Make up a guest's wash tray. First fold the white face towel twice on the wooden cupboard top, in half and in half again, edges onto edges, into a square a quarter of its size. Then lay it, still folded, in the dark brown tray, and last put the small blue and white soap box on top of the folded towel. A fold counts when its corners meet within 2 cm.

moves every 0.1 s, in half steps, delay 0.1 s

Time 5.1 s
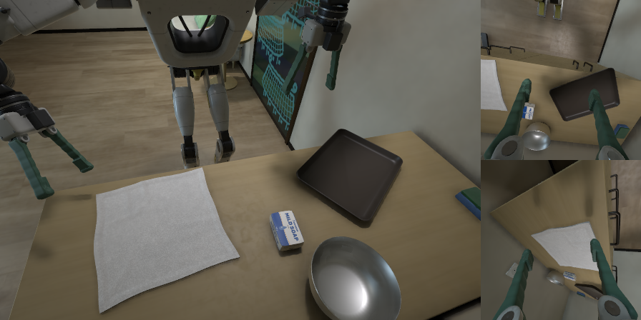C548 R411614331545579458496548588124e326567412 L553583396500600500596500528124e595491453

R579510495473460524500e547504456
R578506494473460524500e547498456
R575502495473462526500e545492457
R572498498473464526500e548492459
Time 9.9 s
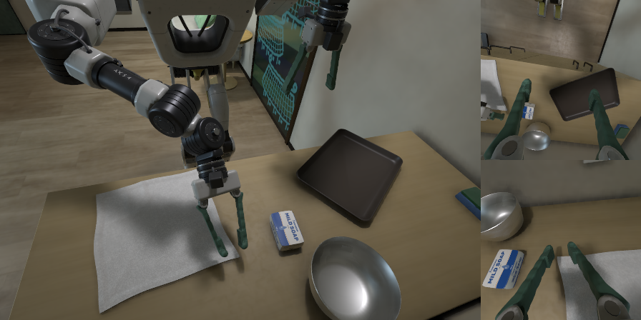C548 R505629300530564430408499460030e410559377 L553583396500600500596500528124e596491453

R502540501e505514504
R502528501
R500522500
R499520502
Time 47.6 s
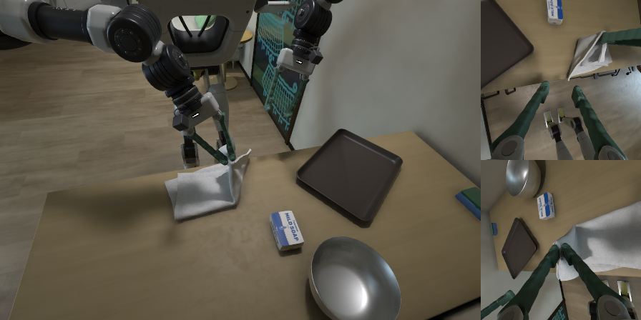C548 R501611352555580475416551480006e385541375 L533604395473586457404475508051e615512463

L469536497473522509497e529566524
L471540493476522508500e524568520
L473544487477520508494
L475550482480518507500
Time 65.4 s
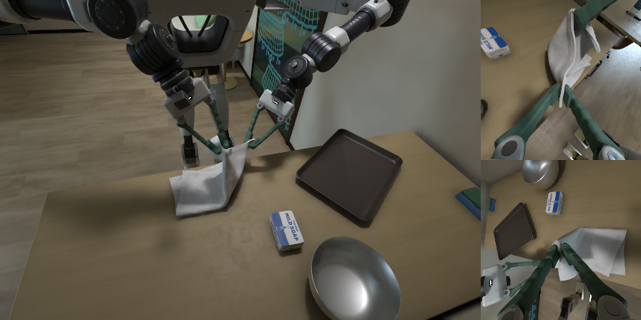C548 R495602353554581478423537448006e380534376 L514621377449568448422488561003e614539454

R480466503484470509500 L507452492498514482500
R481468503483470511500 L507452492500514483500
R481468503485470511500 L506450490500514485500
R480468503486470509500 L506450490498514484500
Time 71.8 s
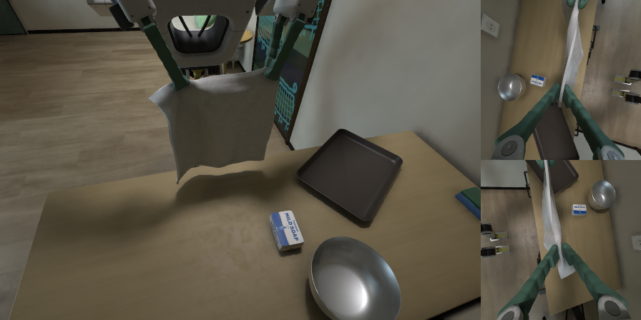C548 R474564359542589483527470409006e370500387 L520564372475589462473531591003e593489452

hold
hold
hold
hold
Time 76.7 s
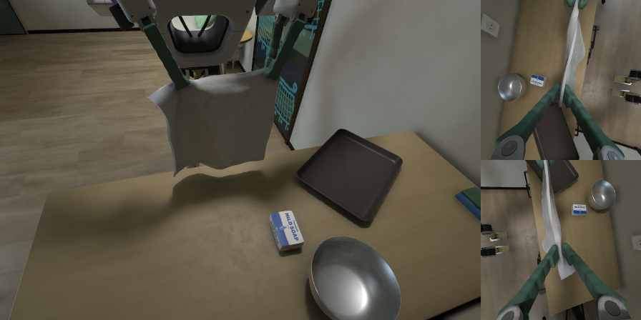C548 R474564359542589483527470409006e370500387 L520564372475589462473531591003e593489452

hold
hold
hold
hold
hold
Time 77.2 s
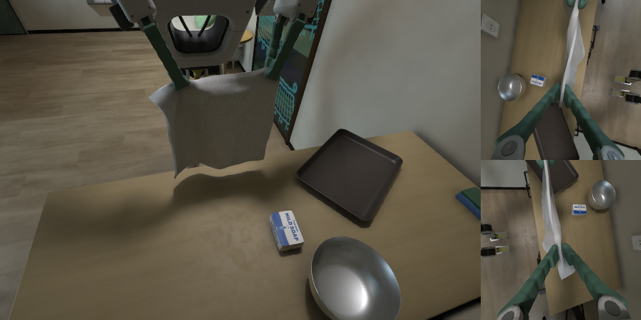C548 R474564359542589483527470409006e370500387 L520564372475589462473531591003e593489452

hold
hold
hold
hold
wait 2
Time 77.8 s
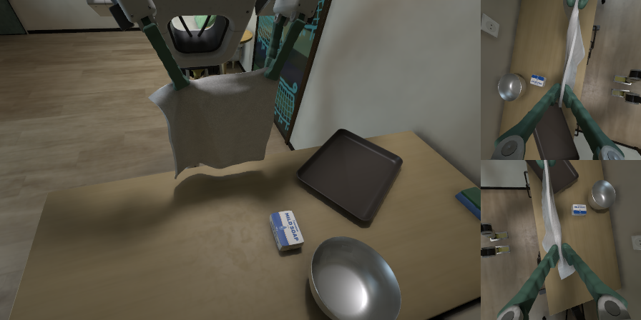C548 R474564359542589483527470409006e370500387 L520564372475589462473531591003e593489452

hold
hold
hold
hold
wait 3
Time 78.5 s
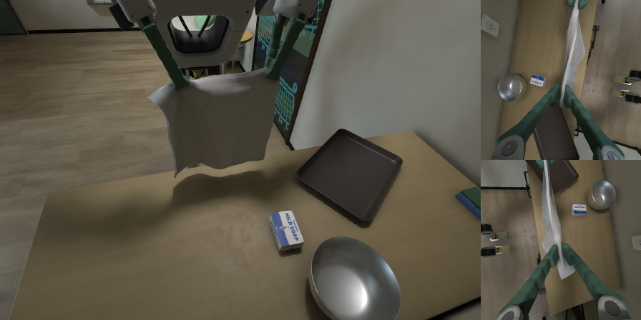C548 R474564359542589483527470409006e370500387 L520564372475589462473531591003e593489452

hold
hold
hold
R501516492502500501500 L503518493504502501500
R502534484506500502500 L507534483507502503500
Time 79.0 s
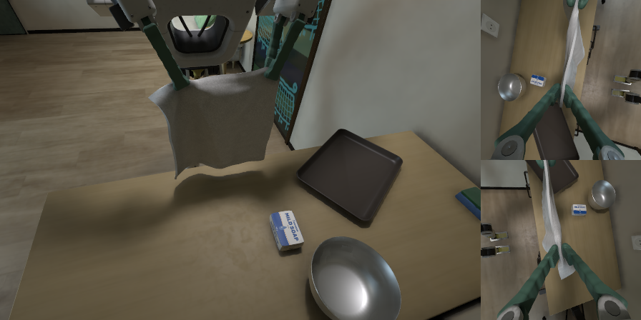C548 R474564359542589483527470409006e370500387 L520564372475589462473531591003e593489452

R507542471512500503500 L510542469509500504500
R513538460514500503500 L512540459514500503500
R515538456513500505500 L513538456514500503500
R512538458511502504500 L514538458511500504500
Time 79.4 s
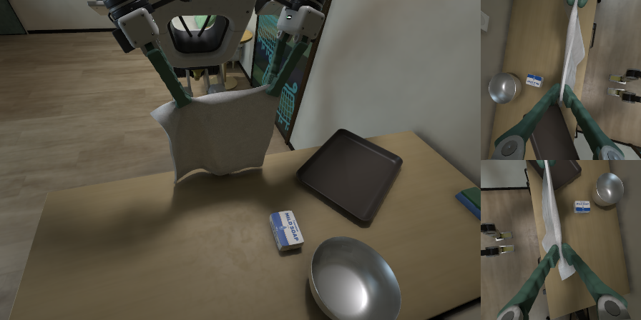C548 R476572353541591490528477407006e375504384 L522572366473591470473523594003e591494446

R512540458512502503500 L514542458509500504500
R515544456510500502500 L513542456509500504500
R514546454506500502500 L514546454507500503500
R514548454504500501500e544514491 L514548454506500502500
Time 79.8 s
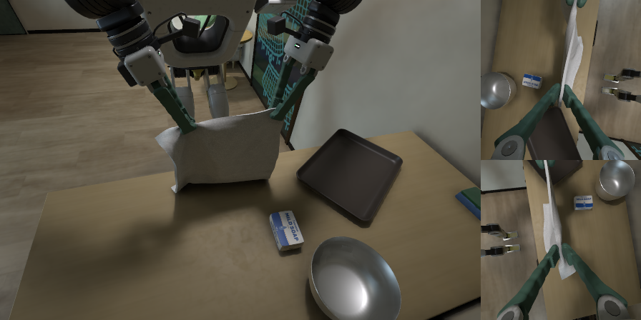C548 R479581343538592499528487405006e385508380 L524581356470593478472513595003e585500438

R514548454e540518492 L516548455
R514548454 L516550455
R513552456 L514552454496498499500
R514552454496502499500 L513552456
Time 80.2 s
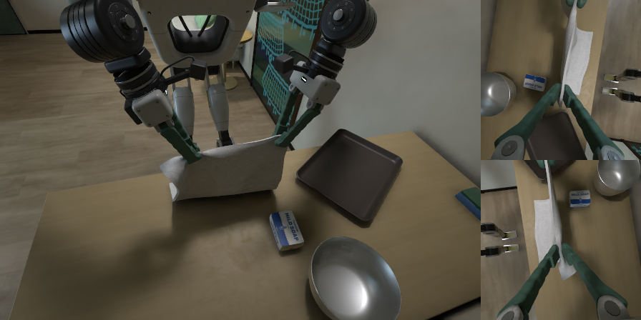C548 R482592333537593501528490405006e395513378 L528592346469593481473510596003e578507431

R513554456494502500500 L513552456494500498500
R513552460492500499500 L513552460493500497500
R511548468491500496500 L511548468489500496500
R506540479491500496500 L509540478484498496500
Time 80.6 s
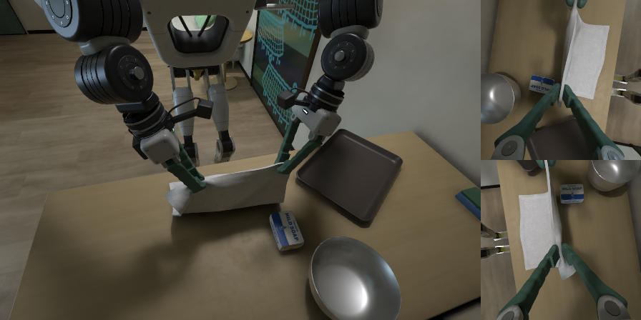C548 R484604323538593498528487405006e403520377 L530604336470593478473513595003e572516426

R502522490 L502524490488498497500
R501506498 L501506498
hold
hold
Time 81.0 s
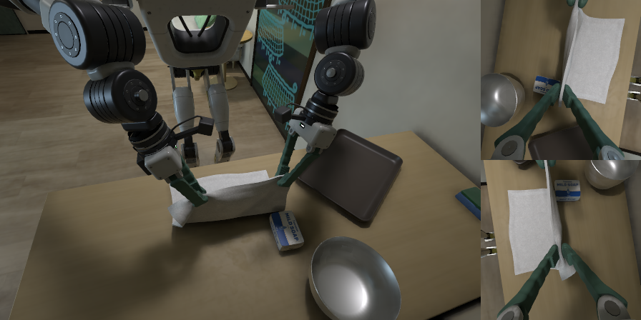C548 R485609320539592495528483406006e402524376 L531609333472592471472521594003e575519426

L500500500
hold
hold
hold
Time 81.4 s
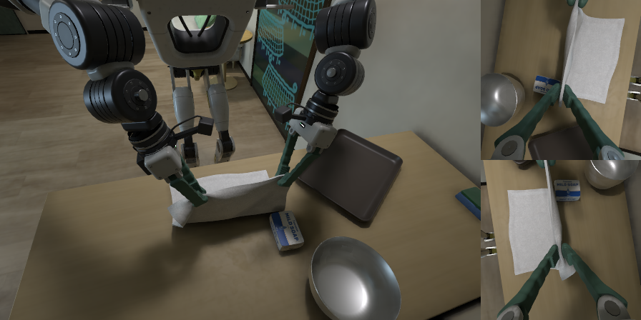C548 R485609320539592494528482406006e402524376 L531609333472592471472521594003e575519426

hold
hold
hold
hold
hold
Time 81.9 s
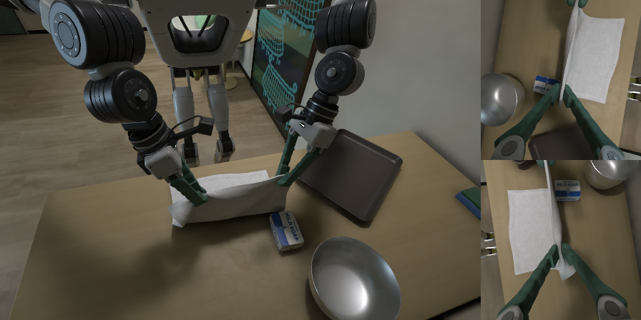C548 R485609320539592494528482406006e402524376 L531609333472592471472521594003e575519426

hold
hold
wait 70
R489506522498504499500 L491506518493504495500
R480512546494506498500 L481512538486506492500
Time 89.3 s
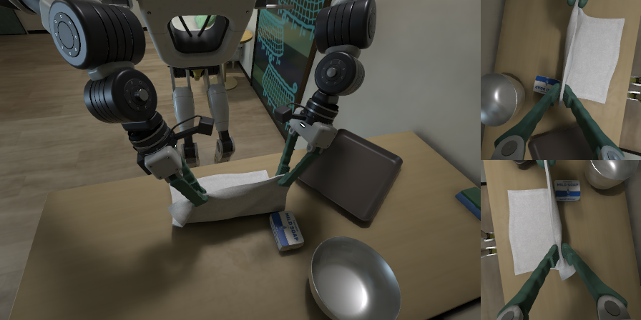C548 R485609321539592494527482405006e402524376 L531609334473592471473522594003e575519426

R473518563493506497500 L475516553481506493500
R474524567493506495500 L475522559481508493500e550496530
R479534560 L480534557483506493500
R484542552498500499500 L484542552484502496500
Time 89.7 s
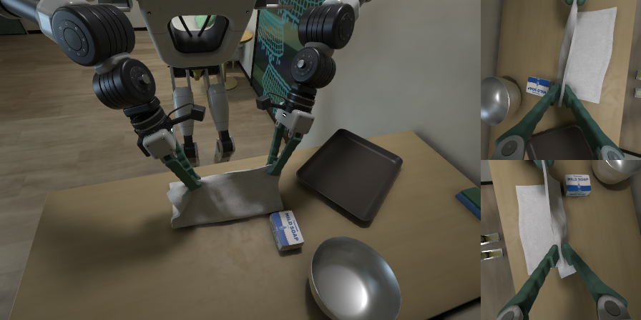C548 R480614334541590487522476405006e385527376 L526614346477588459479536591003e586518432

R490548543500500500495 L489546545488500497500
R492548538 L492548538492500499500
R492546531 L493546529493500497500
R492544525 L495546524493500497500
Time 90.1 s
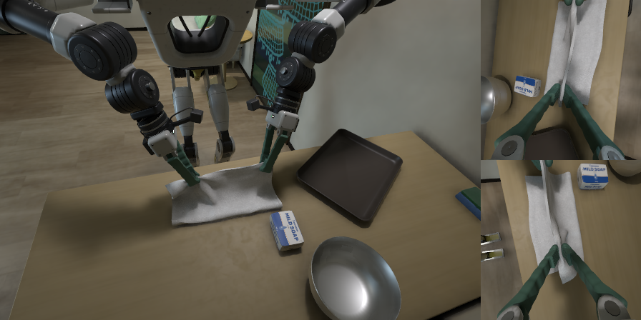C548 R478624344541590487522476405004e379532376 L524624355479585452480544587002e592523435

R495540517 L495542517
R497536512 L497538514
R499534508 L499534508
R498530506498500499500e500512500 L498530506
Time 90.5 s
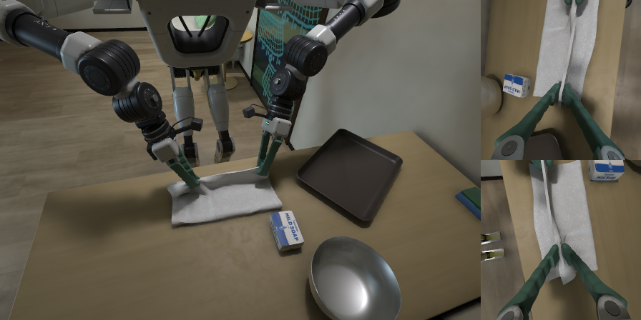C548 R477633347541590487522476405004e378538376 L523633359479584450480547586003e593529434

R499518504 L499516504
R499506502 L499504502
hold
hold
hold
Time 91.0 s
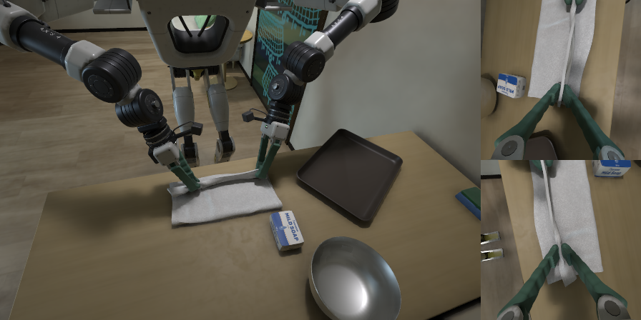C548 R477636348541590486522476406004e378540376 L523636359479584450480547586002e593532434

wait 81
R502476490 L501478492502500501500e498476499
R503454482 L504454484504500501500
R505440476502498501500 L506440479506500500500
R507436471 L506436472506498502500
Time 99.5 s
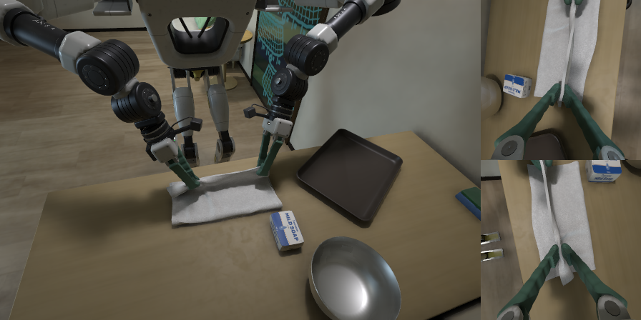C548 R477630345541590487522476406004e377538376 L523630357479585451480545587002e593528434

R509440465502500501500e516458502 L509440467507498503500
R511444461502500501500 L511444461510500502500
R509452461502500501500 L510450457512500503500
R508464464504502501500 L509466461511500504500
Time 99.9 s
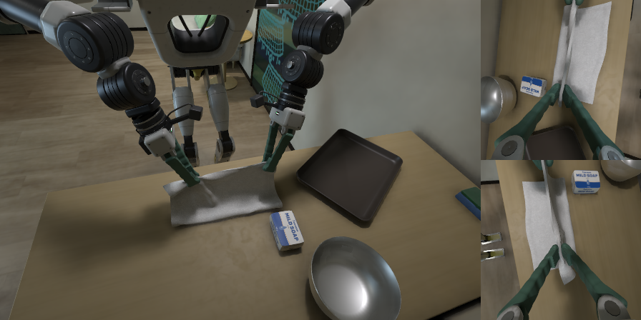C548 R479617337541591489523478405004e381529376 L525616349477587457479539590002e590519434

R508474469 L509474467506500502500
R505490481 L505490481
R501516503498500499500 L499516508494500498500
R495536524494500498500 L491538533487500495500
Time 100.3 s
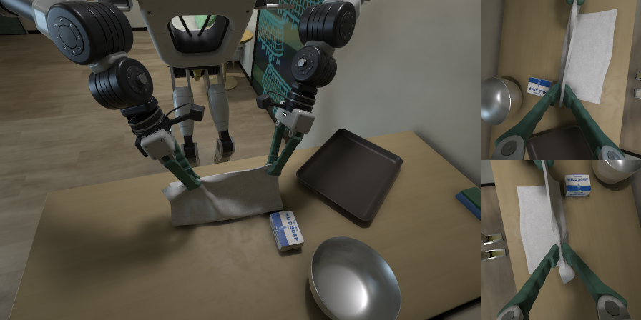C548 R480613332541591490523479405004e386526376 L527613343476589460478535591002e586517432

R491548535494500498500 L490548541486500497500
R491550535496500499500 L489550539488500497500
R492552527 L491552533490500498500
R494552521 L494552528492500499500
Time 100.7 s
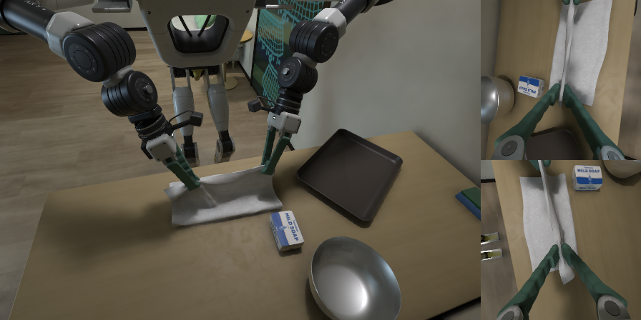C548 R478623339541590487523476406004e381532376 L524623352479585452480545587002e591523434

R496544516 L495546519
R497538512 L497540514498500499500
R496536509 L499534508
R498532506 L497532507
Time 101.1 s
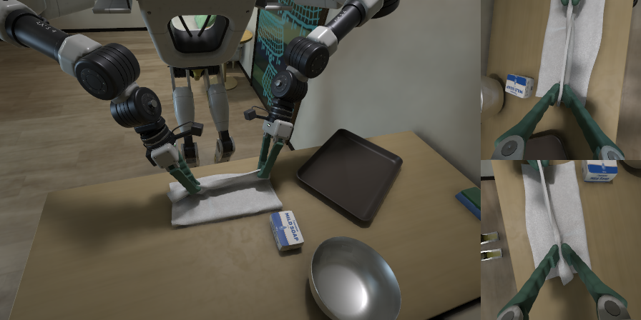C548 R478633342541590487523476406004e380538376 L524633356479584449480547586002e593529434

R499518502 L499518504
R500506500
hold
R499500502 L500500500
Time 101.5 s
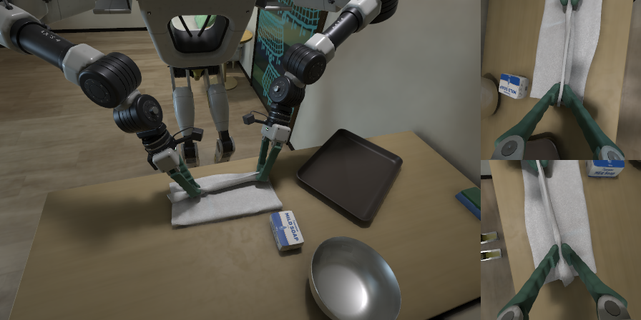C548 R478636343541590487523476406004e380540376 L523636357479584449480547586002e593532434

hold
hold
hold
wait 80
R502476494 L503474493504500501500e497476501
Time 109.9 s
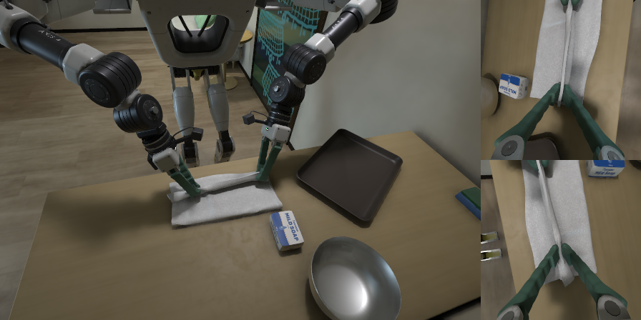C548 R477636343541590487523476406004e380540376 L523636357479584449480547586003e593532434

R504452489 L506448485506500500500e496456500
R507438481e509460499 L508434480508500501500e492452499
R506438479501498503500 L509436476512500503500
R513432462502500501500 L512430458513500505500
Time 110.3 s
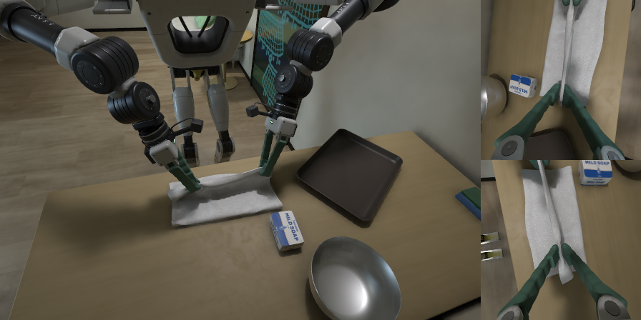C548 R479625340542590486523475406004e380536376 L525625353478586453479543588002e592526434

R510454457506500502500 L514446454516500504500
R516458444506500502500 L514452443516500504500
R515466439506500502500 L513462439516500504500
R516478437 L515478439516500504500
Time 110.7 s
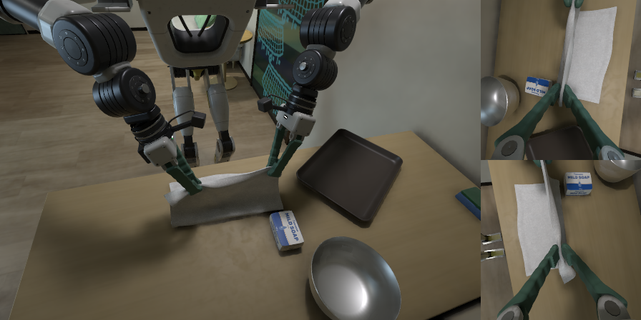C548 R481615329540591491523480405004e387528376 L527613342475590464478531592002e586519431

R516490437502502501500 L516488442512500503500
R512506453 L510500457506498502500
R507516477499500502500 L507512477502498501500
R498518510496500500500 L499516508496500499500
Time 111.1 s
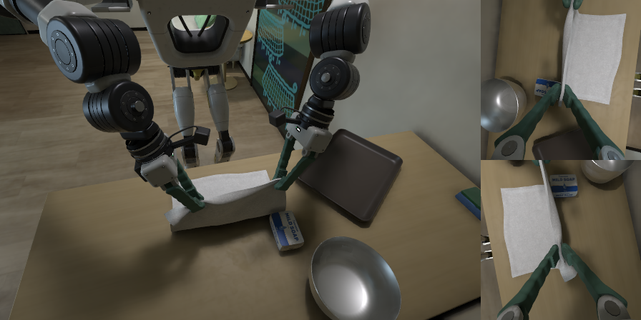C548 R484614318540591493523482404004e400527375 L530612331473592471477523595002e573520425

R488514541 L492514536491500496500
R484512556496500499500 L488514553486500497500
R484514556497500497500 L485514554486500497500
R487518549497500497500 L487518549486500497500
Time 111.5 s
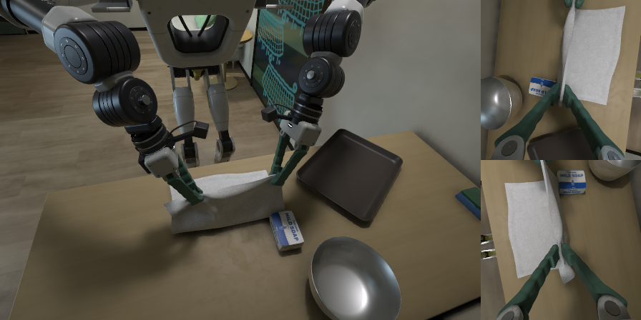C548 R482617327540591489523479405004e393529375 L528615339476590464478531592002e581521428

R490516537 L489520539486500497500
R494510521 L493514523
R499504508500500500500 L498504510
hold
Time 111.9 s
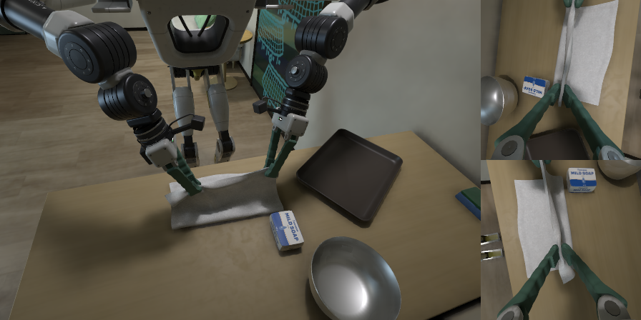C548 R480620333541590488523477405004e385531376 L526618346477587457478539590002e589522433

hold
hold
hold
hold
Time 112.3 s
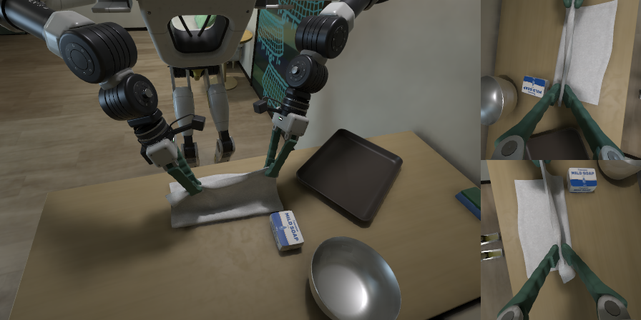C548 R480620333541590488523477405004e385531376 L526618346477587457478538590002e589522433

hold
hold
hold
hold
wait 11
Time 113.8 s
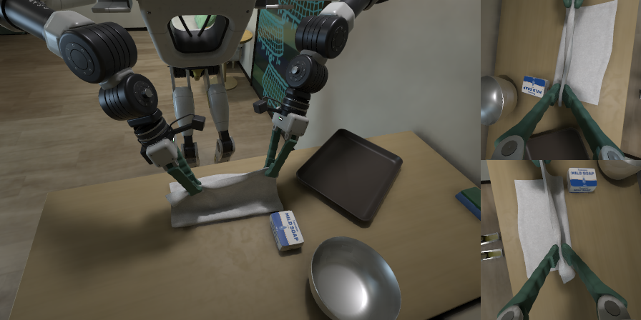C548 R480620333541590488523477405004e385531376 L526618346477587457478538590002e589522433

hold
hold
hold
hold
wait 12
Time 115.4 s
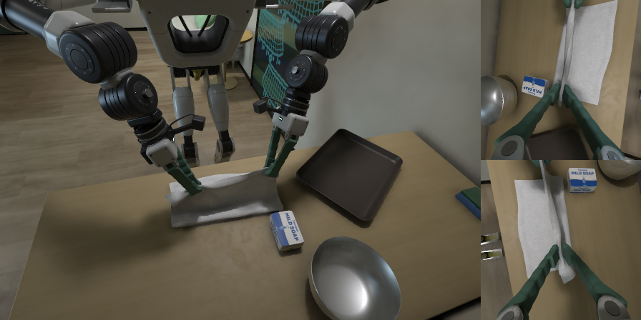C548 R480620333541590488523477405004e385531376 L526618346477587457478538590002e589522433

hold
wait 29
R496512516 L496510516494500498500
R492522531497500501500 L492520531489502496500e518504509
R490528537496500500500 L492528538487502495500e520508510
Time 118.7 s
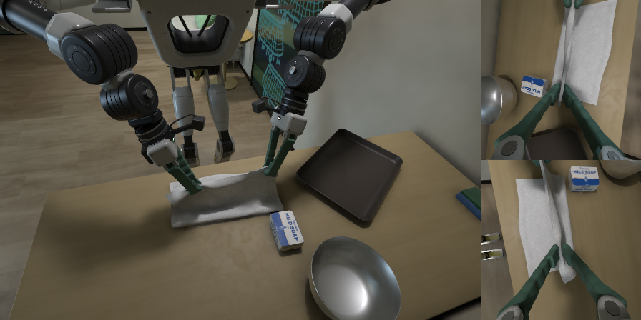C548 R480622336541591488523477405004e384531376 L526620349478586455479541589002e590522433

R490532537494500498500 L491534535488500497500e516518508
R489536532 L493542529490500498500
R492532525496500499500 L494538521492500499500
R495532519494500498500e489512502 L496536516496500499500
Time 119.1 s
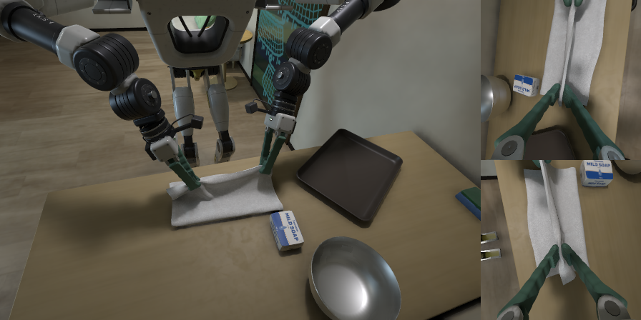C548 R478629343541590485523474406004e379536376 L524628356480583448481549585002e593526435

R498530516494500498500e493514502 L497534514498500499500
R497526512496500499500 L496530509
R496524509496500499500 L497530507
R498516506 L500518504
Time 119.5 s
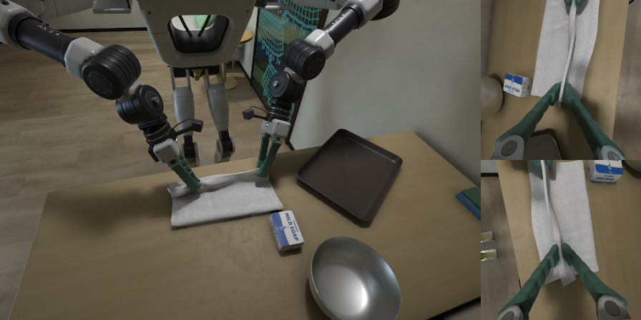C548 R477635347542589482523470407004e377539377 L523635358480582447481550584002e594531435

hold
L500500500
hold
hold
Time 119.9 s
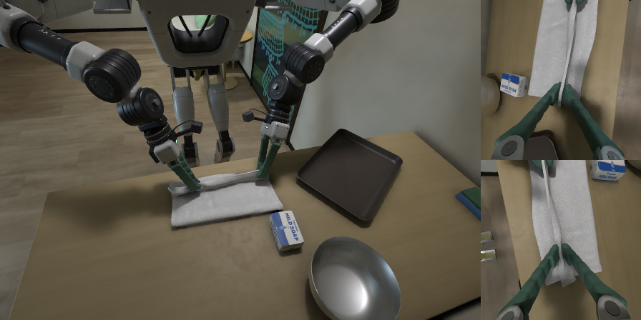C548 R477636347543589481522470407004e376541377 L523636359480582446481550584002e594532435

hold
R500500500
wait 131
R500498500500500500510 L500498500500500500512
R500496500500500500524 L499496502500500500526
R499496504 L498496506
R498494510500500500522 L498494510500500500515
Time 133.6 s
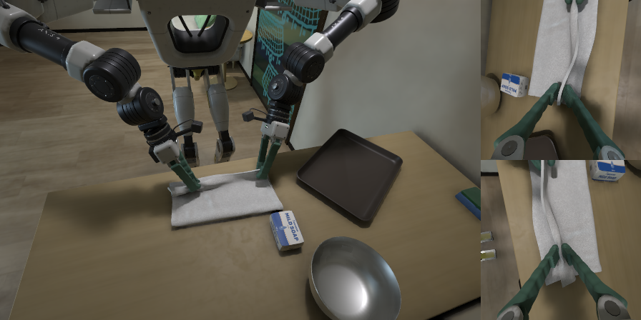C548 R477636347542589481522470407008e376540377 L523636359480582446481550584015e594532435

R495478517 L496478516
R496458522 L496460520
R498440523 L498442523
R502434518500502500503 L500434522500498500506
